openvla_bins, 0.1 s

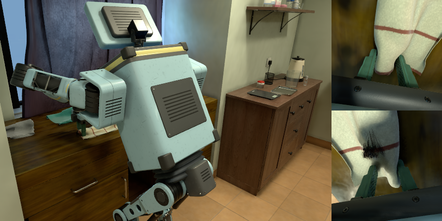R -286 68 1549, -2 93 36, -69 -27 67, 36. L -454 119 1397, -3 94 35, 68 28 -68, 36. Base. Camera 1399, 4 -93 -36

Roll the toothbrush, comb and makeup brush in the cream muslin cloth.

128 128 128 127 128 128 80 128 128 128 128 128 128 78 128 128 128
